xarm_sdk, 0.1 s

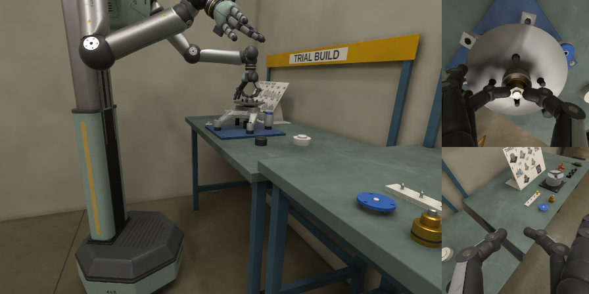R 611 -396 1193, 76 -36 -54, -43 -90 0, 25, tips 0 -22 145, 23 100 131, 0 21 147, -23 102 129. L 630 254 968, 0 -1 -100, 89 -45 0, 14, tips 0 19 129, 23 -79 145, 0 -13 130, -23 -77 145. Base. Camera 559 -1164 1088, -6 96 -28, 100 6 1
right.set_servo_cartesian([611.0, -396.4, 1193.2, -179.5, -57.2, -25.6])
right.set_gripper_position(171)
right.move_thumb(0.0, -22.4, 145.2)
right.move_index(23.0, 100.3, 131.3)
right.move_middle(0.0, 20.7, 146.9)
right.move_ring(-23.0, 102.2, 129.1)
left.set_servo_cartesian([629.7, 254.4, 967.8, 179.7, 0.5, 63.4])
left.set_gripper_position(96)
left.move_thumb(0.0, 18.7, 128.6)
left.move_index(23.0, -78.5, 144.7)
left.move_middle(0.0, -13.2, 129.7)
left.move_ring(-23.0, -77.5, 145.1)
base.move(0.0, 0.0, 0.0)

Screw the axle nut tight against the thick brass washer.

right.set_servo_cartesian([610.5, -396.7, 1193.4, -179.5, -57.1, -25.7])
right.set_gripper_position(170)
right.move_thumb(0.0, -23.0, 145.1)
right.move_index(23.0, 102.8, 128.8)
right.move_ring(-23.0, 102.0, 129.4)
left.set_servo_cartesian([629.6, 253.7, 967.3, 179.4, 0.2, 47.9])
left.set_gripper_position(0)
left.move_thumb(0.0, 16.7, 127.6)
left.move_index(23.0, -77.5, 144.7)
left.move_middle(0.0, -11.2, 128.7)
left.move_ring(-23.0, -77.6, 145.1)
base.move(0.2, -0.1, 0.0)
